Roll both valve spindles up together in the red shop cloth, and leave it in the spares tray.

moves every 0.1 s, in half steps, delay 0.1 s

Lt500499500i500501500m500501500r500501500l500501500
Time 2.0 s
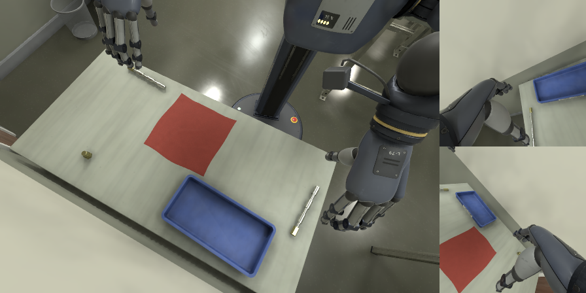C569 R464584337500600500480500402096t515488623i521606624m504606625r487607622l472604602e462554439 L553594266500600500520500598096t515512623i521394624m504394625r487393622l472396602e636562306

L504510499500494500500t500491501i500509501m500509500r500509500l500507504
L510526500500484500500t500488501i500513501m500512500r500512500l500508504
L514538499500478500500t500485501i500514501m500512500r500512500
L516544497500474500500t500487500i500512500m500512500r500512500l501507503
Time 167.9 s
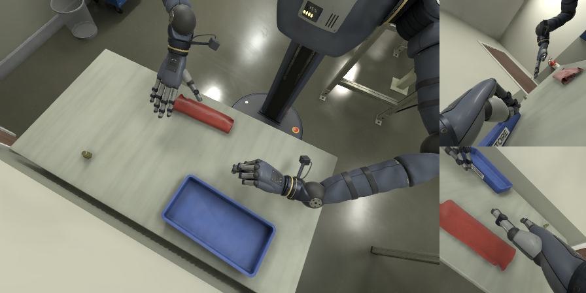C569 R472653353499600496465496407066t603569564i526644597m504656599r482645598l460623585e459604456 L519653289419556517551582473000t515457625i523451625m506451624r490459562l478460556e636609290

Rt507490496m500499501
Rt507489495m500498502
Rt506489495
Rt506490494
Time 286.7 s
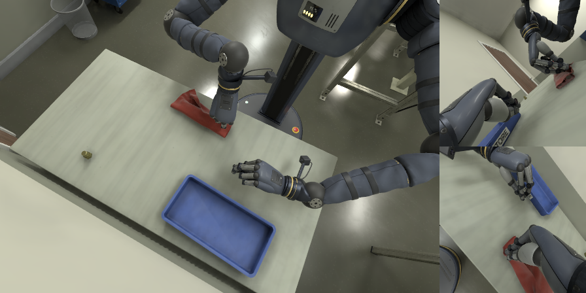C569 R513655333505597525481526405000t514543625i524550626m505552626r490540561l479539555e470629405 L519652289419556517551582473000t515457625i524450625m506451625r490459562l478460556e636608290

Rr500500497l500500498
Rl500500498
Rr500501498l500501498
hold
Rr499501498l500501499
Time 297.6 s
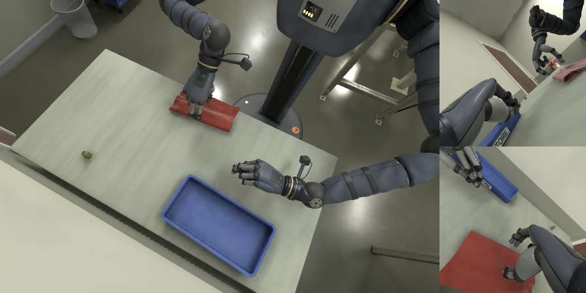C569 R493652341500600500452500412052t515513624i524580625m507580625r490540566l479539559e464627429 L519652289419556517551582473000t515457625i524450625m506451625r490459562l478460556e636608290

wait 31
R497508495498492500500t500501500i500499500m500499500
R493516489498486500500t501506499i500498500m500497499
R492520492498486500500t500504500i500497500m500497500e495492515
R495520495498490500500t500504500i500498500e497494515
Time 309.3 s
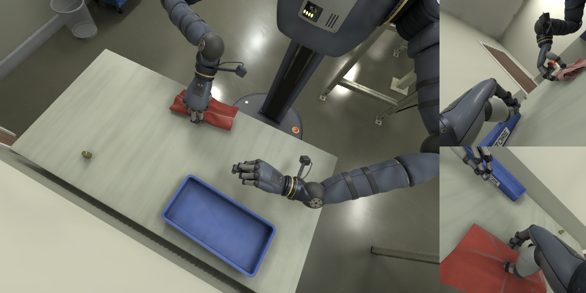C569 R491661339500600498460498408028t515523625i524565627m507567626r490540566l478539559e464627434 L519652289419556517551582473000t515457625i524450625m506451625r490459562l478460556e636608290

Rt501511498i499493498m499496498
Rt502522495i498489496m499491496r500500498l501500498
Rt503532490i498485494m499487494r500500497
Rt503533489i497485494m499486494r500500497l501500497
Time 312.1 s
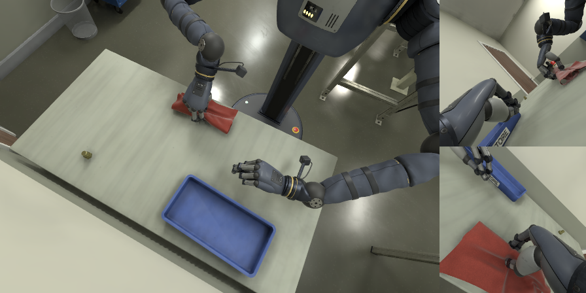C569 R491661339500600498460498408011t514531624i524556626m506558624r490543556l478541551e464627434 L519652289419556517551582473000t515457625i524450625m506451625r490459562l478460556e636608290

hold
hold
hold
hold
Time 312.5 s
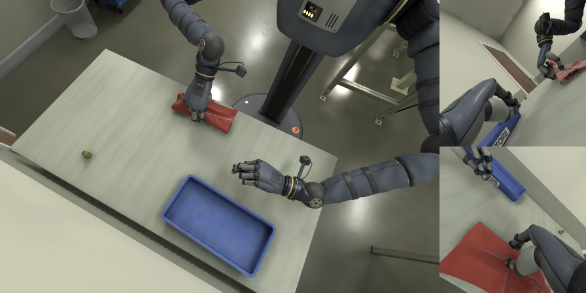C569 R491661339500600498460498408011t514531624i524556626m506558624r490543556l478541551e464627434 L519652289419556517551582473000t515457625i524450625m506451625r490459562l478460556e636608290

hold
hold
hold
hold
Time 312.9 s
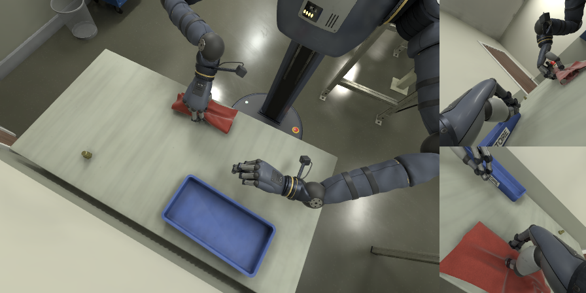C569 R491661339500600498460498408011t514531624i524556626m506558624r490543556l478541551e464627434 L519652289419556517551582473000t515457625i524450625m506451625r490459562l478460556e636608290

hold
hold
hold
hold
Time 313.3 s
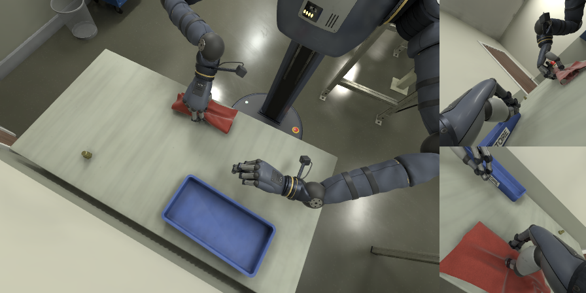C569 R491661339500600498460498408011t514531624i524556626m506558624r490543556l478541551e464627434 L519652289419556517551582473000t515457625i524450625m506451625r490459562l478460556e636608290

hold
hold
hold
hold
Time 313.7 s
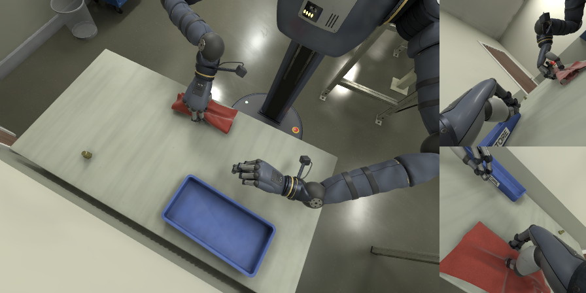C569 R491661339500600498460498408011t514531624i524556626m506558624r490543556l478541551e464627434 L519652289419556517551582473000t515457625i524450625m506451625r490459562l478460556e636608290

hold
hold
hold
hold
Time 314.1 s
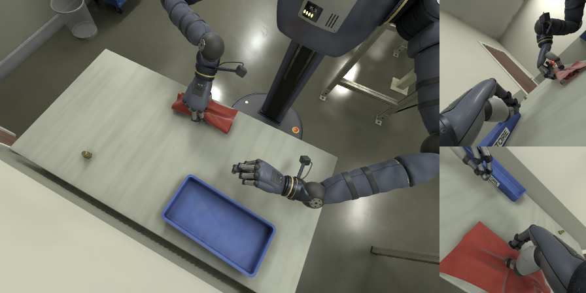C569 R491661339500600498460498408011t514531624i524556626m506558624r490543556l478541551e464627434 L519652289419556517551582473000t515457625i524450625m506451625r490459562l478460556e636608290

hold
hold
hold
hold
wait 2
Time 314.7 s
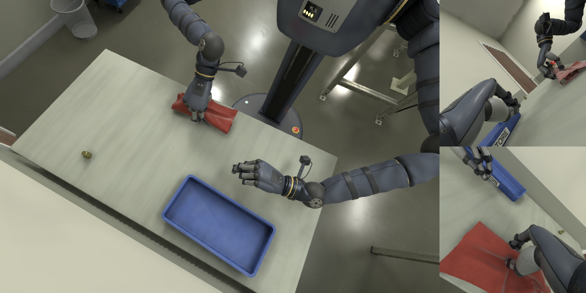C569 R491661339500600498460498408011t514531624i524556626m506558624r490543556l478541551e464627434 L519652289419556517551582473000t515457625i524450625m506451625r490459562l478460556e636608290

hold
hold
hold
hold
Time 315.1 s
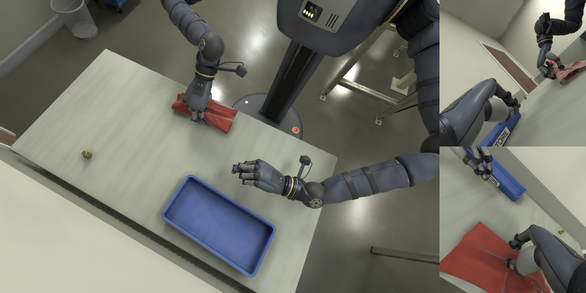C569 R491661339500600498460498408011t514531624i524556626m506558624r490543556l478541551e464627434 L519652289419556517551582473000t515457625i524450625m506451625r490459562l478460556e636608290

hold
hold
hold
hold
hold
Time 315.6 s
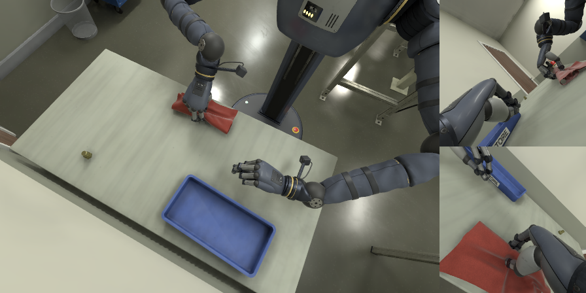C569 R491661339500600498460498408011t514531624i524556626m506558624r490543556l478541551e464627434 L519652289419556517551582473000t515457625i524450625m506451625r490459562l478460556e636608290

hold
hold
hold
hold
hold
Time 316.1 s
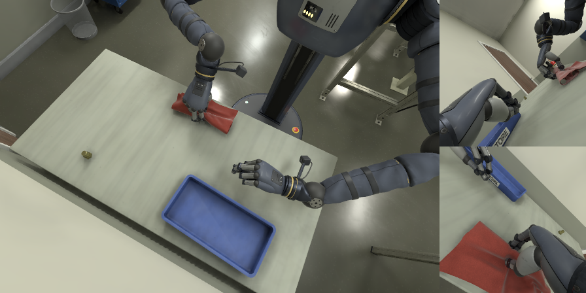C569 R491661339500600498460498408011t514531624i524556626m506558624r490543556l478541551e464627434 L519652289419556517551582473000t515457625i524450625m506451625r490459562l478460556e636608290

hold
hold
hold
hold
hold
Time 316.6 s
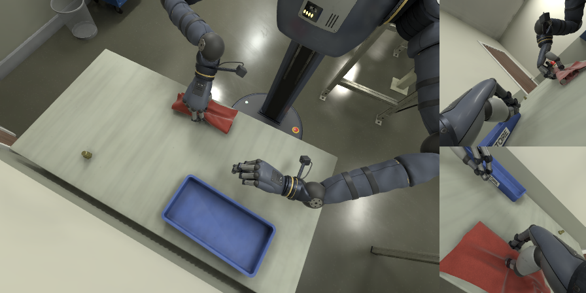C569 R491661339500600498460498408011t514531624i524556626m506558624r490543556l478541551e464627434 L519652289419556517551582473000t515457625i524450625m506451625r490459562l478460556e636608290

hold
hold
hold
hold
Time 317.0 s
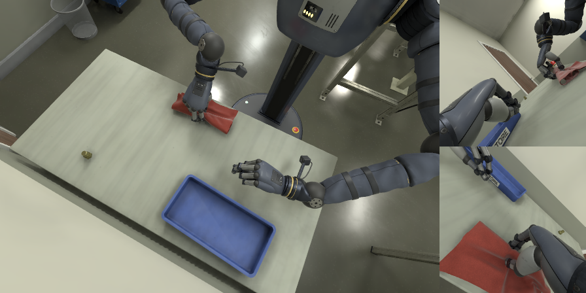C569 R491661339500600498460498408011t514531624i524556626m506558624r490543556l478541551e464627434 L519652289419556517551582473000t515457625i524450625m506451625r490459562l478460556e636608290

hold
hold
hold
hold
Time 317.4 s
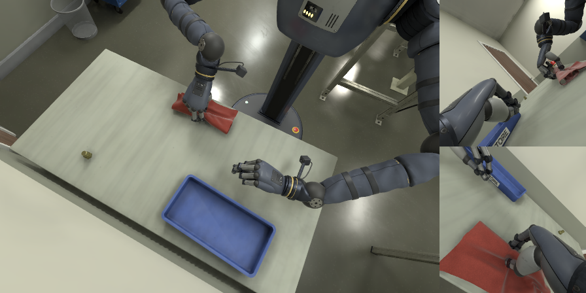C569 R491661339500600498460498408011t514531624i524556626m506558624r490543556l478541551e464627434 L519652289419556517551582473000t515457625i524450625m506451625r490459562l478460556e636608290

hold
hold
R496504493m499488495
R493504485t503523492i498491496m499493497r499500501l500500501
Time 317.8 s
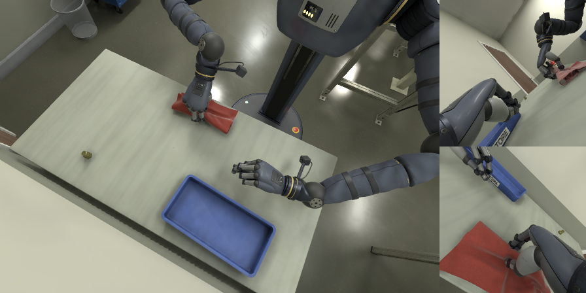C569 R491661339500600498460498408011t514531624i524556626m506558624r490543556l478541551e464627433 L519652289419556517551582473000t515457625i524450625m506451625r490459562l478460556e636608290

R492504481t501503498i500507499m500507500r500497503l501498505
R493502485t501487500i500521500m500518501r500498506
R496502491t501482501i499518500m500520501r500499508l501498506
Rt500481501i499516500r500500506
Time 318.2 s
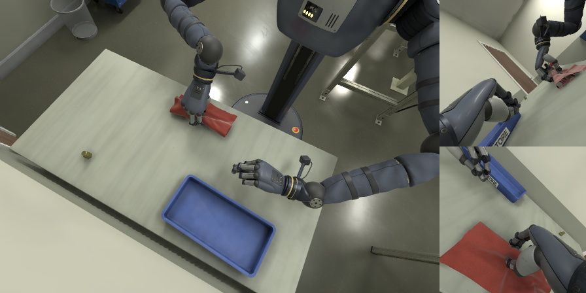C569 R490661336500600498461499408029t515526624i524570626m506570625r490540561l479539555e465628431 L519653289419556517551582473000t515457625i524450625m506451625r490459562l478460556e636608290

Rt500491500i500507500r500500504l500500503
R500500502t500496500i500503500m500501500
Rt500500499
Rt500501500
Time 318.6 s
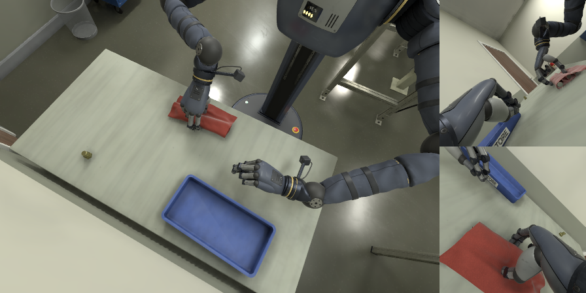C569 R490661336500600498460498408052t515513624i523580626m506580625r490540566l479539559e465628431 L519652289419556517551582473000t515457625i524450625m506451625r490459562l478460556e636608290

hold
hold
Rt500501500
hold
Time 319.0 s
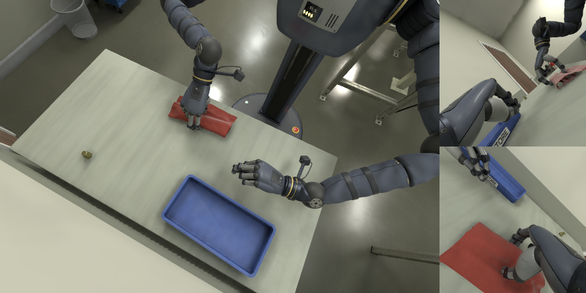C569 R490661336500600498460498408051t515514624i523580626m506580625r490540566l479539559e465628431 L519652289419556517551582473000t515457625i524450625m506451625r490459562l478460556e636608290

hold
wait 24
R500494500
R500488500
R500482500
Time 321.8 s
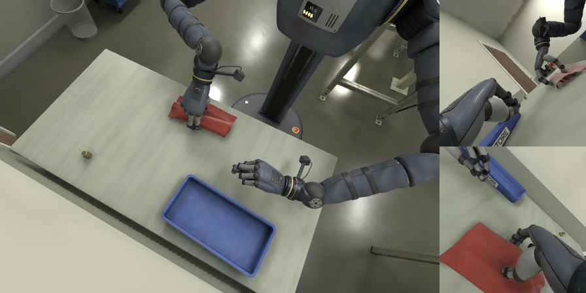C569 R490661336500600498460498408050t515514624i523580626m506580625r490540566l479539559e464627431 L519652289419556517551582473000t515457625i524450625m506451625r490459562l478460556e636608290

R500476500
R504468499
R508464500498498500500
R512464497
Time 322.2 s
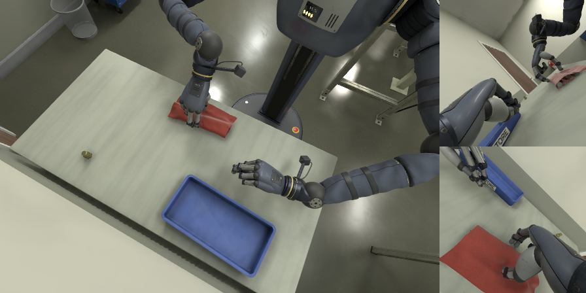C569 R490655336500600498461498408050t515514624i523580626m506579625r490540566l479539559e463626429 L519652289419556517551582473000t515457625i524450625m506451625r490459562l478460556e636608290

R510468498498500502500
R508480498
hold
hold
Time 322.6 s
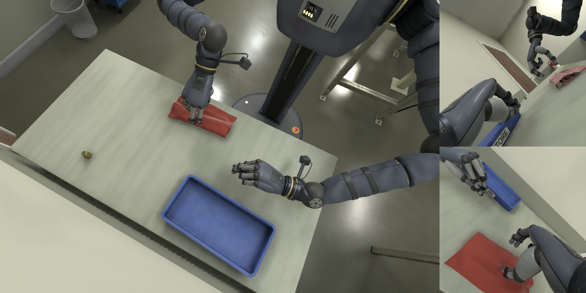C569 R492649335499600497461496408050t515514624i523580626m506579625r490540566l479539559e463625426 L519652289419556517551582473000t515457625i524450625m506451625r490459562l478460556e636608290

hold
hold
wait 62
R497500505 L503496522503500495500
R494500510498498500500 L504492546505500493500t500498499i501496501m500498500r500500501
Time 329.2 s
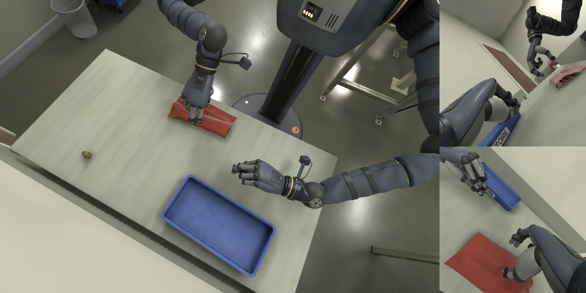C569 R492649335499600497461497408050t515514624i523580626m506579625r490540566l479539559e463625427 L519652291419557517552581473000t515457625i524450625m506451625r490459562l478460556e636608290

R491500514 L501490559503500493500t500511500i502488501m501486501r500500502l501500502
R489498515498498500500 L496492566503500493500t500522501i501479501m501478501r500501503l500500502
R487500515500498500500 L492496567503498493500t500524500i501478499m500482500r500500502
R489502515500498500500 L490500568501500496500i499485499m499486500r500500502l500500502
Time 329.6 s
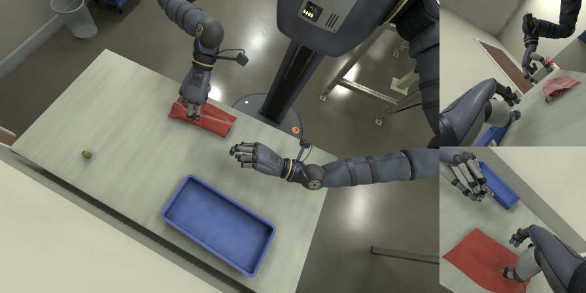C569 R489649339498600496463496407050t515514624i523580626m506579625r490540566l479539559e462623432 L518651304422561518556579476029t515475625i525431626m507431625r491460564l478460558e640609291

R489500517498498500500 L490506566502500498500i499492499
R489500517498498500500 L485512563
R489500515500498500500 L482518555
R490500510500498500500 L479522544
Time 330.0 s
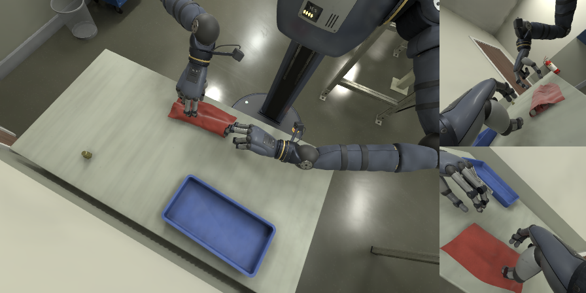C569 R487650342498600495464495407050t515514624i523580626m506579625r490540566l479539559e461621438 L515653318423561518557579476043t515482624i524424625m506424625r490460566l479461559e639617294

R495500505 L487514523
L495504507
hold
hold
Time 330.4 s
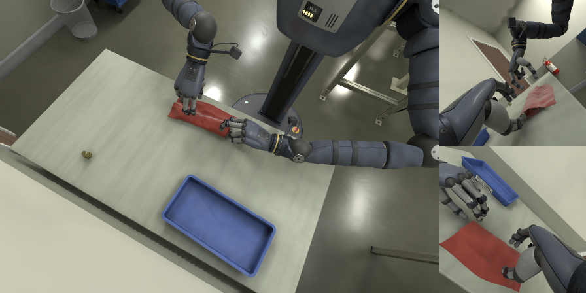C569 R486650343498600495464495407050t515514624i523580626m506579625r490540566l479539559e461620439 L513655321423561518557579476044t515482624i524424625m506424625r490460566l479461559e638620295

L497500503
L491502504
L485502507
L485502507
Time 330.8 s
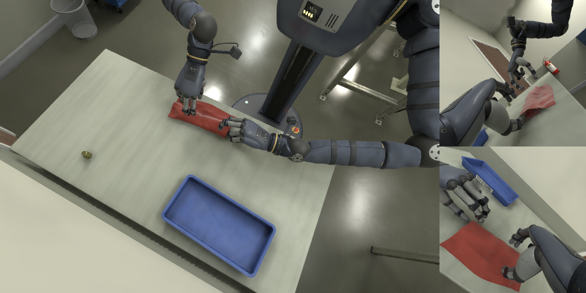C569 R486650343498600495464495407050t515514624i523580626m506579625r490540566l479539559e461620439 L512655322423561518557579476044t515482624i524424625m506424625r490460566l479461559e636621295

L487500505
L485498505
L485498507
L487500507
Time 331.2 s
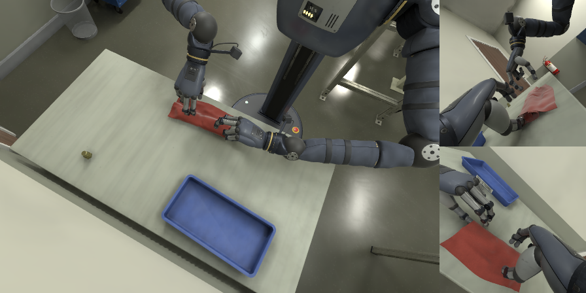C569 R486650343498600495464495407050t515514624i523580626m506579625r490540566l479539559e461620439 L508655323423561518557579476044t515483624i524424625m506424625r490460566l479461559e633622296

L489500505
L490500502
L492500502
L494500501
